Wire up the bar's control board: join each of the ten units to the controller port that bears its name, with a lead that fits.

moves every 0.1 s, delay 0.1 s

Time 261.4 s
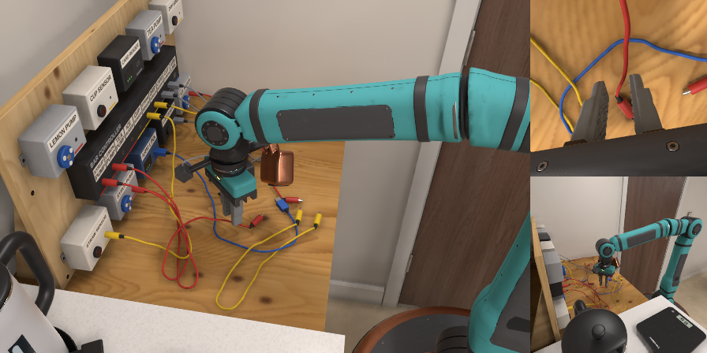C540 R480669426500600501444499583022

R505499501505497493500
R506499501507496491500
R508499502509495488500
R509500502511493486500
R509500503512492485500
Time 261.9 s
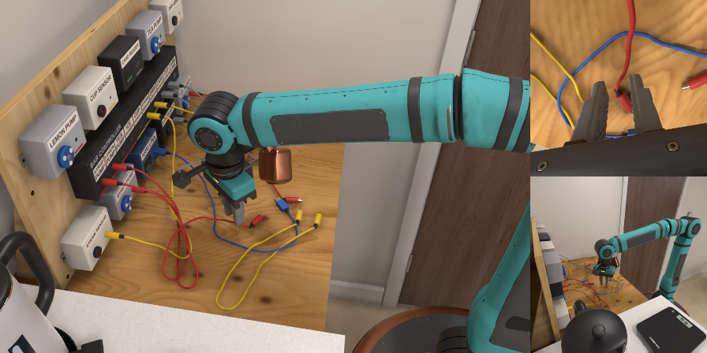C540 R481669426508599507441499581022

R509500502513492484500
R509499503514492485500
R509499503514493485500
R509498503514492485500
R508498503515493485500
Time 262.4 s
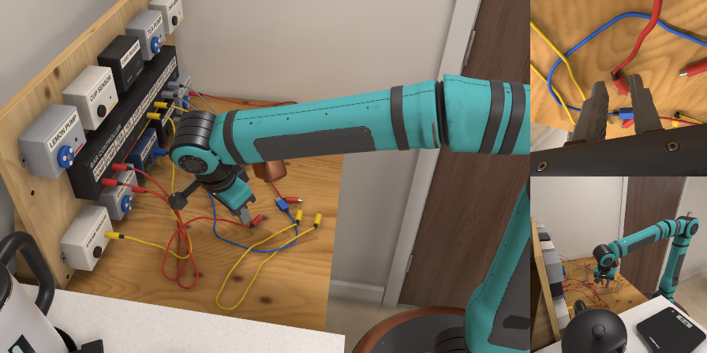C540 R485669427526593525433499574022

R508497503515492485500
R508497503515492486500
R508498504515493487500
R507500504514493488500
R508505506511495491500
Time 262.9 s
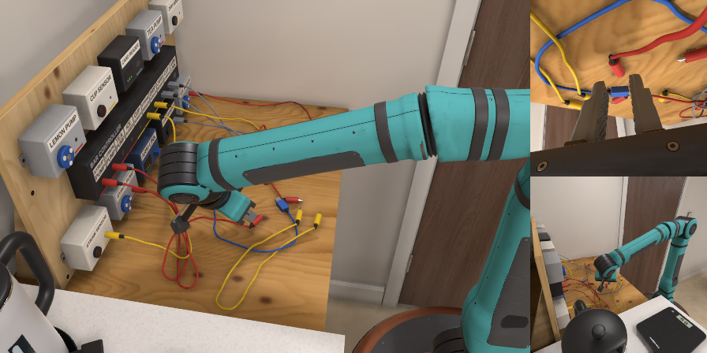C540 R488669429539580545425499567022

R508510507508496493500
R508512507
R507512506
R505508504
hold
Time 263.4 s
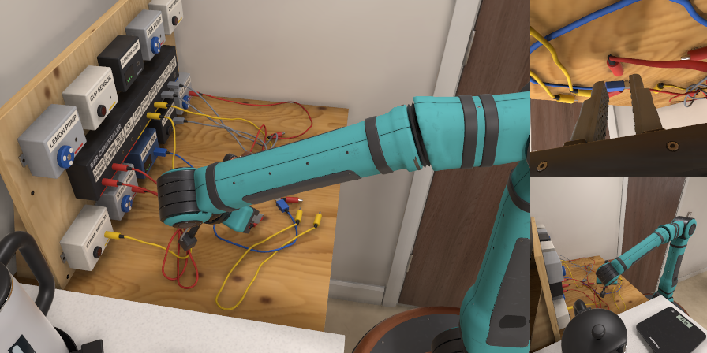C540 R490672431544571555422499563022

hold
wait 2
R502500501
R503501502500499500500
R504504503
R504506504
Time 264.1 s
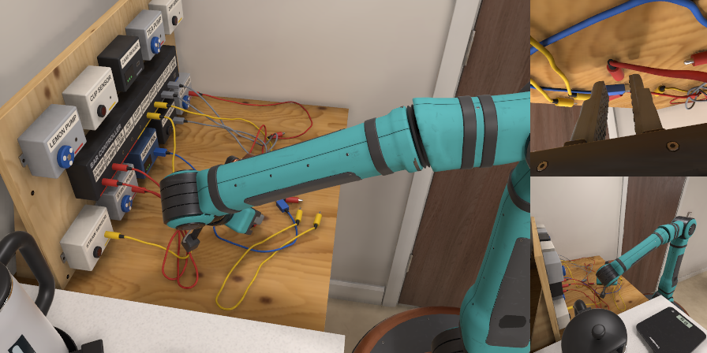C540 R491674432544571555422499563022

R504508503500499500500
R503508502
R502507501
R501505501
R501503500
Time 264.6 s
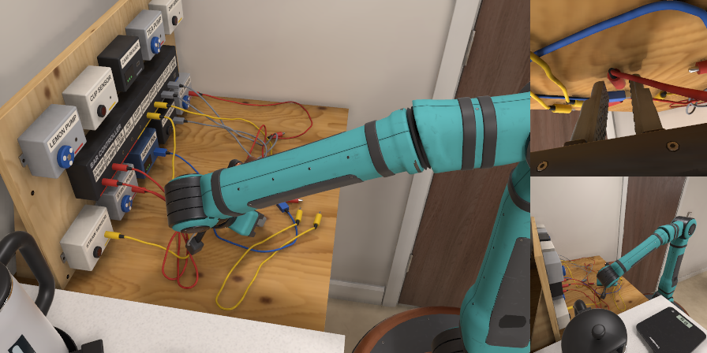C540 R492677433543571556421500562022

hold
hold
R501499500500500500478
R501499500
hold
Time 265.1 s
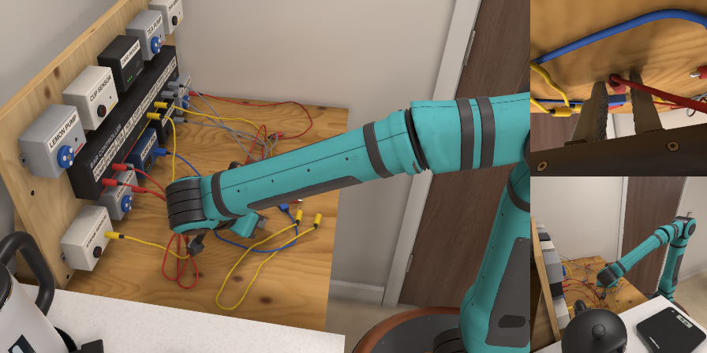C540 R492678434543571556421500562013

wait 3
R501494499
R501489499
R501480499
R501473500
R499465500501498500500
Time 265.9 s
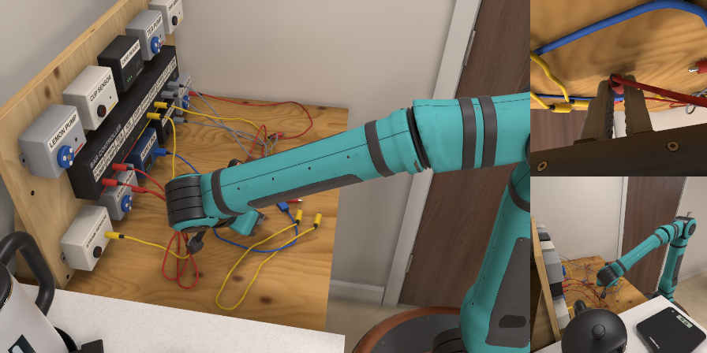C540 R492675433543571556421500562012

R496460499501495500500
R490459497501489500500
R485462496500484500500
R482468495500480500500
R480472494500478500500
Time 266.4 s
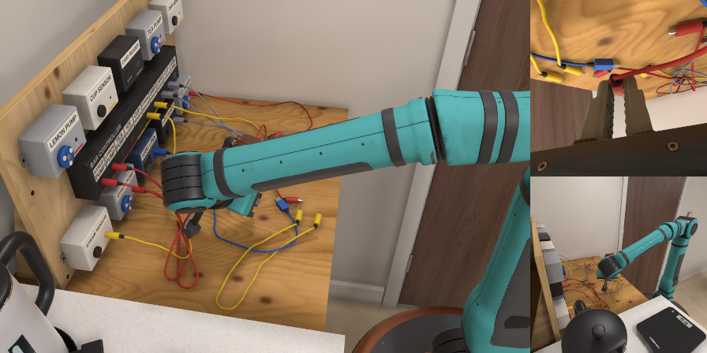C540 R489662433538570560416500555012

R479476494501478500500
R478477494500478500500
R478477494500478500500
R479478494500477501500
R479478494500477501500
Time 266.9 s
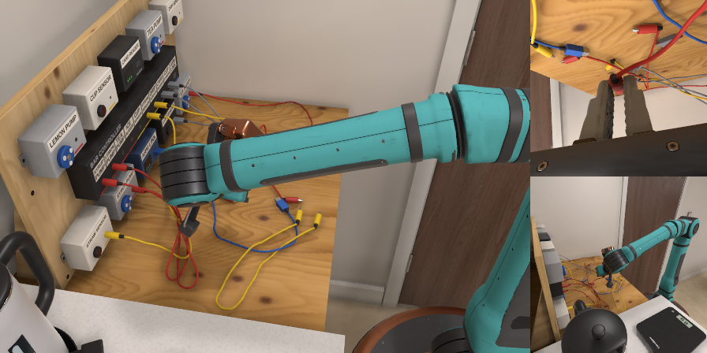C540 R481652431521570568404500529012

R479478493500477501500
R479477492500478500500
R479477492500478501500
R479477492501478501500
R479478492500477501500
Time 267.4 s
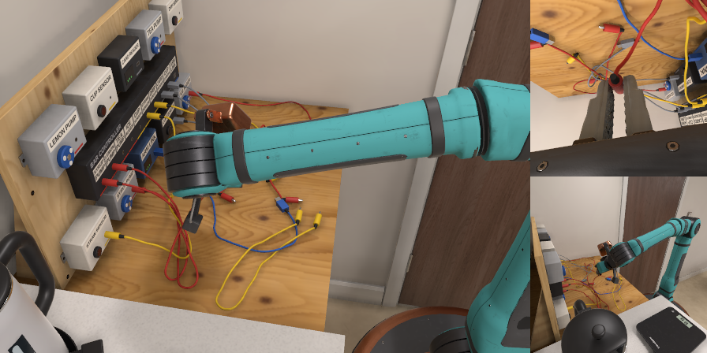C540 R473644429500571571400500499012

R480479492500477500500
R481479491500477500500
R481479491500477501500
R481479490500477501500
R482479490500478501500
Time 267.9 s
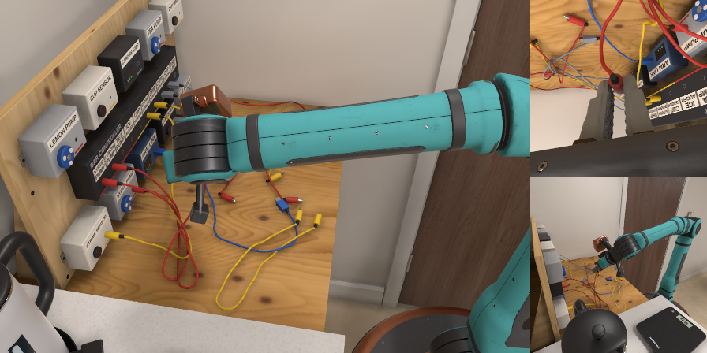C540 R465637426479571568405500470012

R482479490500478501500
R482479490500478501500
R482479490500477501500
R482479490500477500500
R482479490500477500500
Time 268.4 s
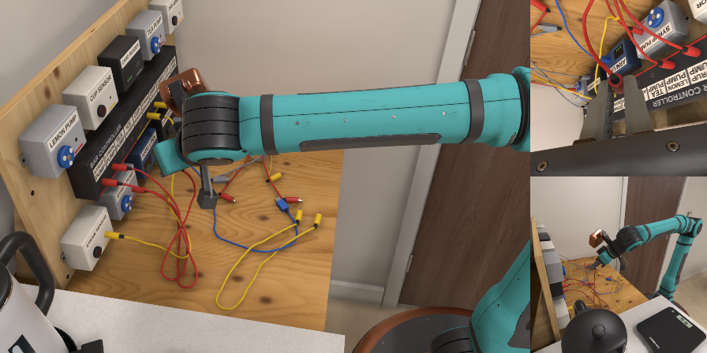C540 R457629422460571558418500443012

R482479489500478500500
R482479489500478501500
R483479489500478501500
R483479489500477501500
R483479489500477501500
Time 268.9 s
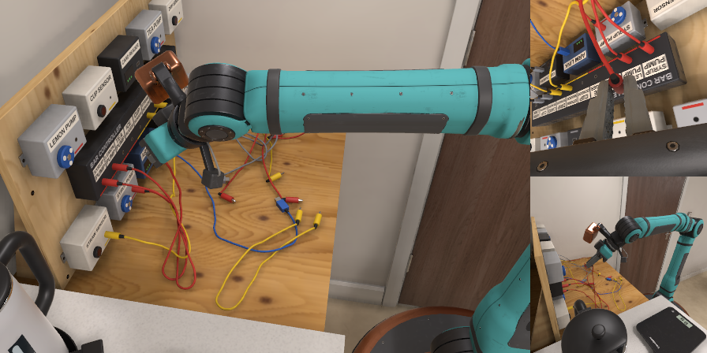C540 R450622418445571544438500422012

R482480489500477501500
R481481490500478501500
R479484491500478500500
R475486492499479500500
R472490495499481500500
